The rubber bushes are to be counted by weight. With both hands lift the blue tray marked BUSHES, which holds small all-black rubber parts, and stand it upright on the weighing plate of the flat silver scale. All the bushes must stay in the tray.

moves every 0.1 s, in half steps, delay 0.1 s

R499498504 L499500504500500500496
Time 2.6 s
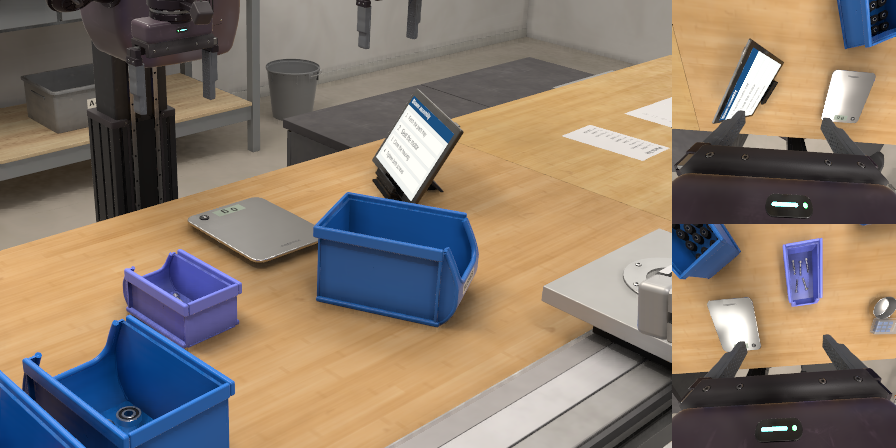C524 R442607591500600500426500433110e378535630 L525602671500600500426500433110e513531745

L496500494497504501500
L492500480496508501487e485492482
L485500457493516502500e470484470
L479498431488528504485e472492458
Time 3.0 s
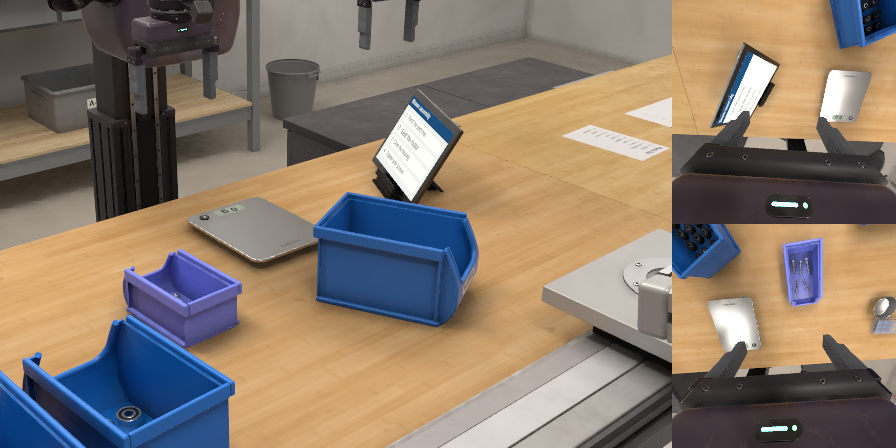C524 R442607591500600500426500433110e378535630 L523602665499600497421497438097e510529743

L473500408482538504500e482508449
L468506391476544502483e488520443
L466508384472550501500e491526442
L467512383471554498488
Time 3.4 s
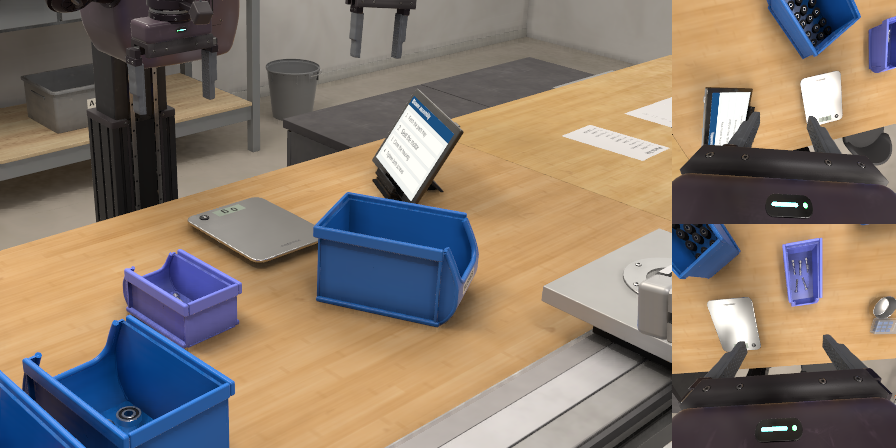C524 R442607590500600500426500433110e378535630 L517603642493598483406488469066e507531732

L466516384468556495500
L464520384462558493500
L469522396463556491500
L475524415466548488500
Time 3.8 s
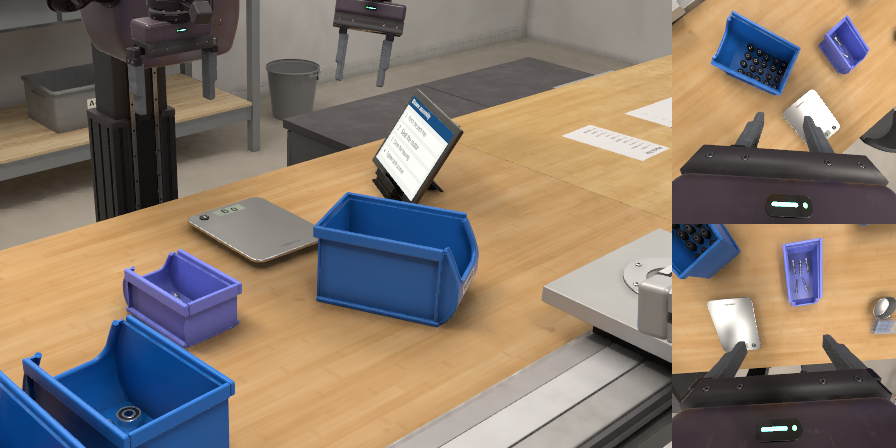C524 R442607590500600500426500433110e378535630 L509608617486592464401490514056e506540721

L481518440472536490500
L487512464479524493500
L495506483489514496500
L499502497
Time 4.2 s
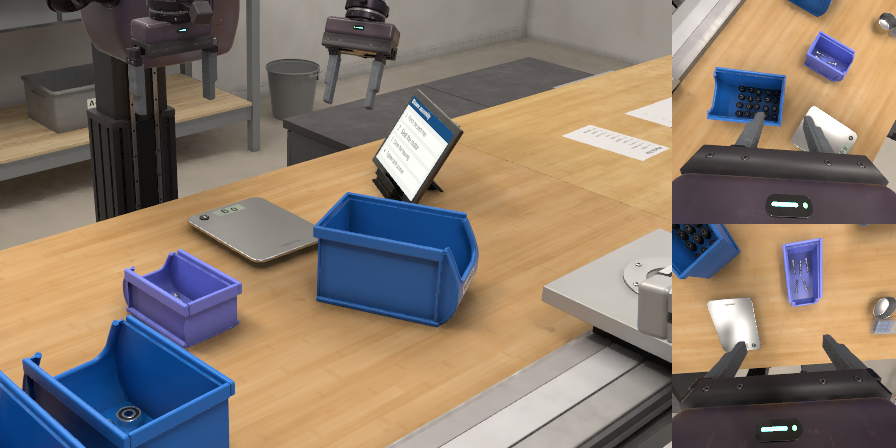C524 R442607590500600500426500433110e378535630 L506611606482587454406500535056e507544718

L499500502498500499500
hold
L501498504
R501504504 L501502504
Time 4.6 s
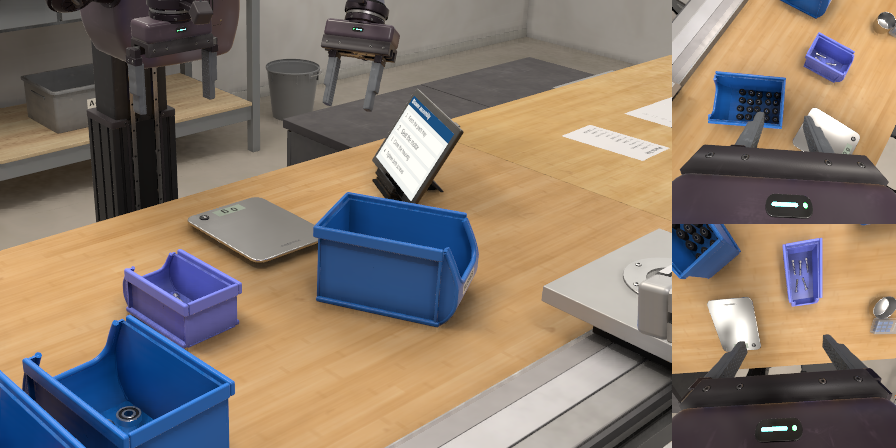C524 R442607590500600500426500433110e378535630 L506612606483587453406500535056e507544718

R501514504e511516498 L501514504e496514494
R499528502e511532500 L501528504e496530494
R499540502e509542499 L499540504e498544495
R501548504e508546496 L499548504e500550494
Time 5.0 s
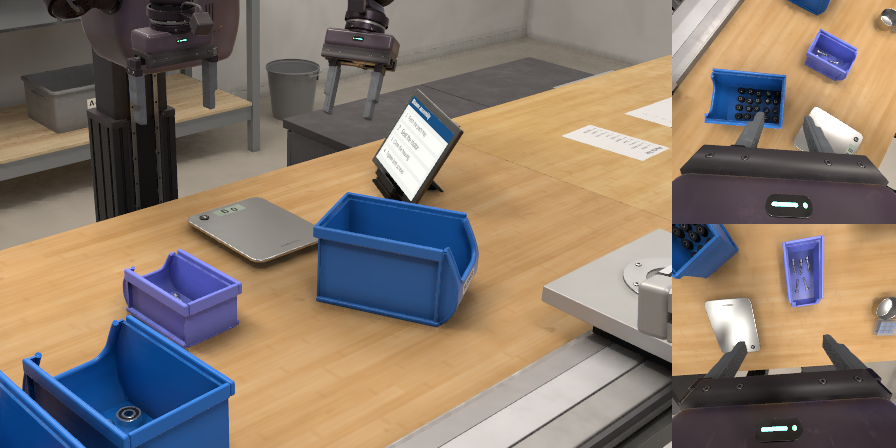C524 R442614590500600500426500433110e378540630 L506618606483587453406500535056e507549718

R501544504e508546496 L501546504e500548494
R499538504e509542499 L501538504e498546493
R499536504e508540501 L499534504e498544495
R501538504e509542499 L499538504e498546493
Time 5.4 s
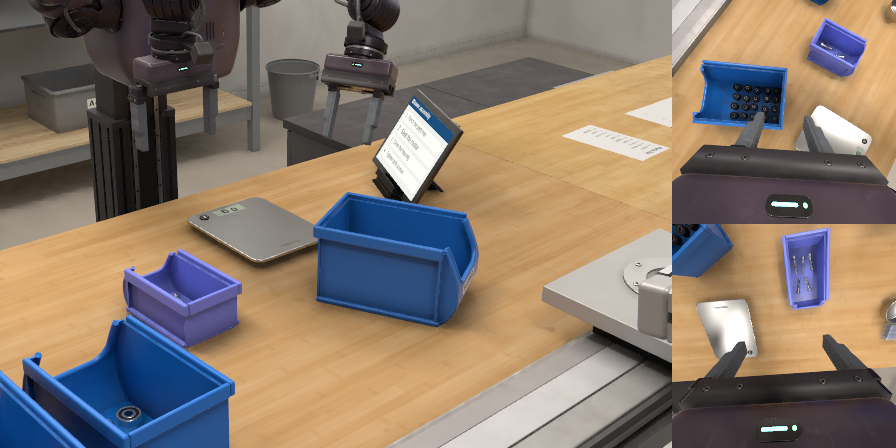C524 R442624590500600500426500433110e378550630 L506628606483587453406500535056e507559718

R501536504e511542500 L501538504e498544493
R499538504e509542499 L501538504e498546493
R499536504e509540499 L499536504e498544495
R499534504e511540500 L499536504e498544495
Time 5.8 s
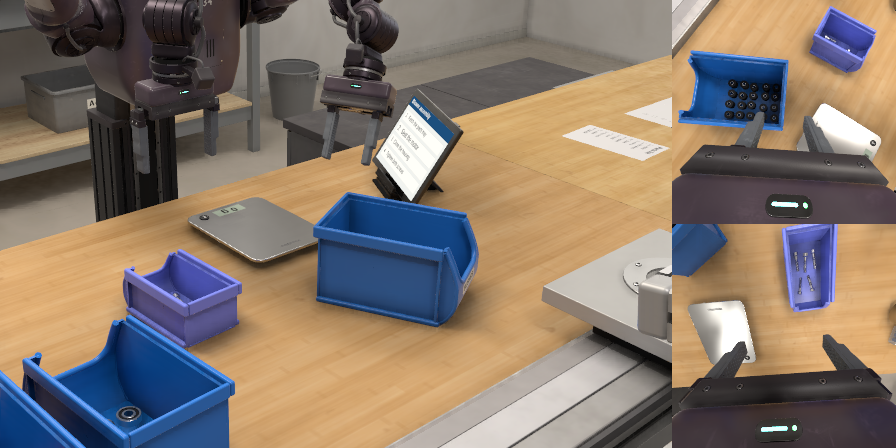C524 R442633590500600500426500433110e378559629 L506636606483587453406500535056e507567718

R501530504e512538502 L499532504e496542494
R501522504e512534502 L501522504e494536494
Re510518501
hold
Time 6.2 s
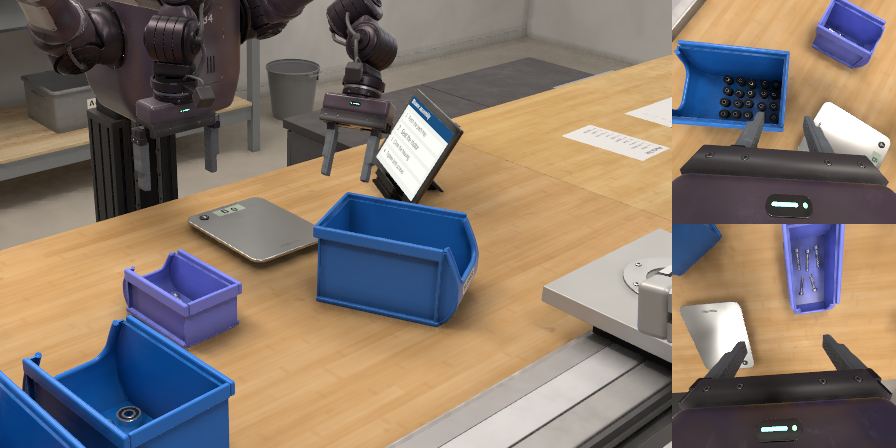C524 R442637590500600500426500433110e378565630 L506642606482587453406500535056e506574718

hold
hold
hold
L499508497
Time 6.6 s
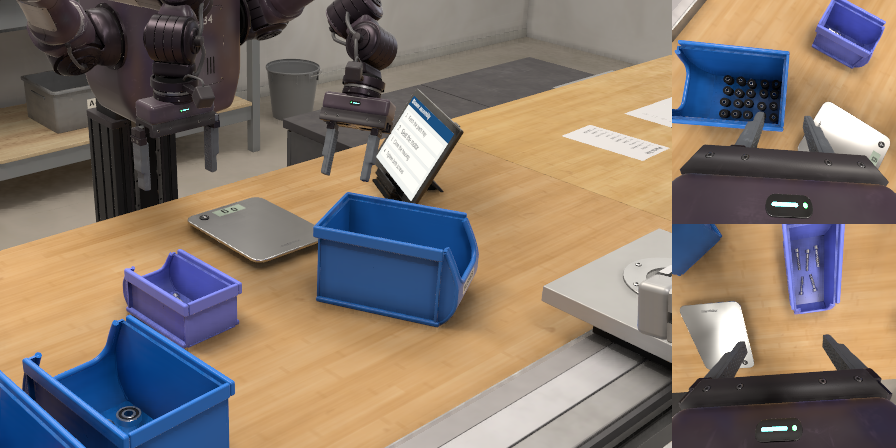C524 R442637591500600500426500433110e378565630 L506642606483587453406500535056e506573718

L496518492
L495532485
L492544480
L489550477500502500500
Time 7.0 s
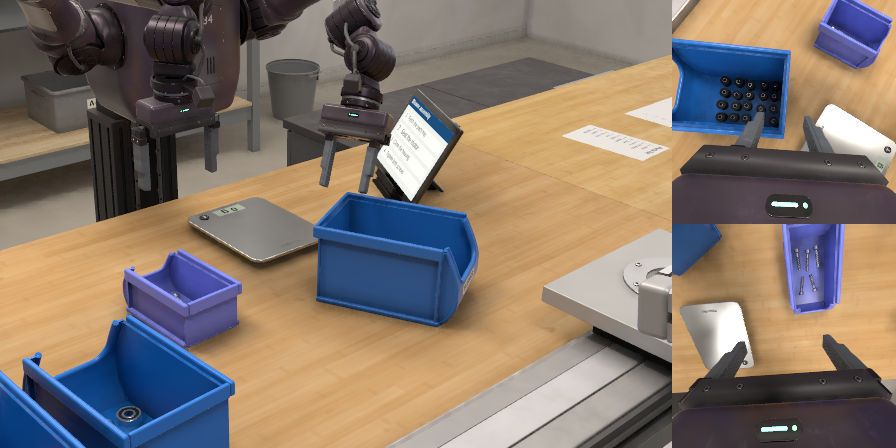C524 R442637591500600500426500433110e378565630 L505650602482587454406500535056e505578714

L491548478498502499460
L493536483498500499460
L494520492499500502460
L498508499
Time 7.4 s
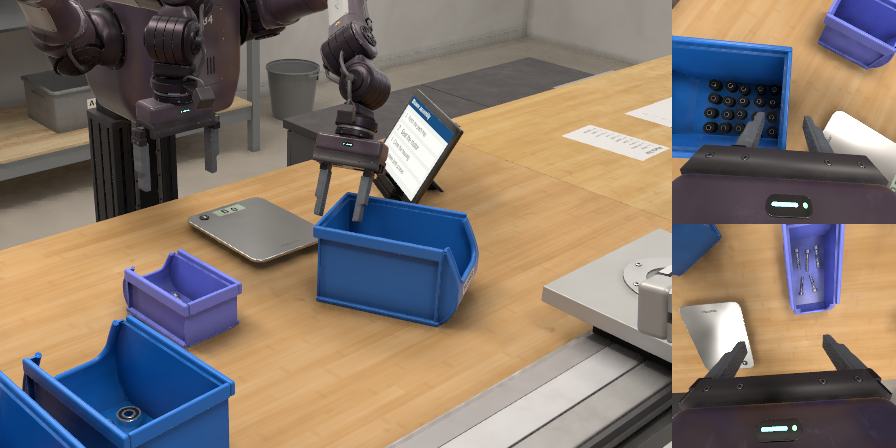C524 R442637590500600500426500433110e378565630 L503657598482587453407500536040e503584709

L499502504498500499460
hold
L499496504500500500500
R499500502
